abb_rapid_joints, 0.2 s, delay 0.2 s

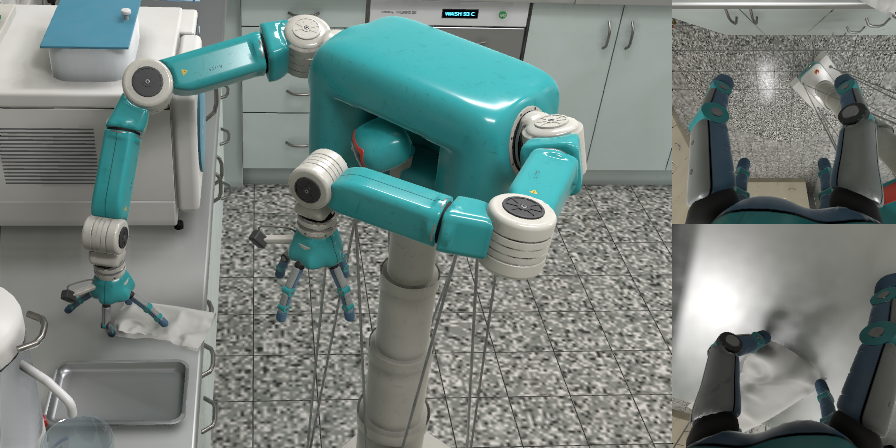R joints 74 47 -118 70 -72 41 -2, 490 -354 13, -1 1 -100, -85 -53 0, 81, tips 0 -29 124, 98 0 106, 0 66 123, -98 0 107. L joints 89 43 -71 100 -83 92 -15, 435 109 325, 0 0 -100, 0 -100 0, 126, tips 0 73 123, 73 0 123, 0 -73 123, -73 0 123. Torso joints 634. Camera 1285 837 1263, -63 -51 -58, -66 75 5
T_ROB_R: MoveAbsJ [73.8,47.0,-117.7,69.5,-72.3,41.4,-1.6], vmax, fine, tool0;
T_ROB_R: g_MoveTo 81.3;
T_ROB_R: Set_thumb [0.0,-28.5,123.7];
T_ROB_R: Set_index [98.4,0.0,106.0];
T_ROB_R: Set_middle [0.0,66.2,123.3];
T_ROB_R: Set_ring [-97.6,0.0,106.7];
T_ROB_L: MoveAbsJ [88.6,42.6,-70.6,100.0,-83.5,92.1,-14.5], vmax, fine, tool0;
T_ROB_L: g_MoveTo 126.1;
T_ROB_L: Set_thumb [0.0,72.7,123.1];
T_ROB_L: Set_index [72.8,0.0,123.1];
T_ROB_L: Set_middle [0.0,-72.8,123.1];
T_ROB_L: Set_ring [-72.8,0.0,123.1];
Set_torso [634.4];

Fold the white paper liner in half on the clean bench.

T_ROB_R: MoveAbsJ [74.4,47.7,-117.8,70.4,-72.3,42.2,-1.5], vmax, fine, tool0;
T_ROB_R: g_MoveTo 83.5;
T_ROB_R: Set_thumb [0.0,-31.3,122.1];
T_ROB_R: Set_index [98.4,0.0,106.1];
T_ROB_R: Set_middle [0.0,66.1,123.4];
T_ROB_R: Set_ring [-98.5,0.0,105.8];
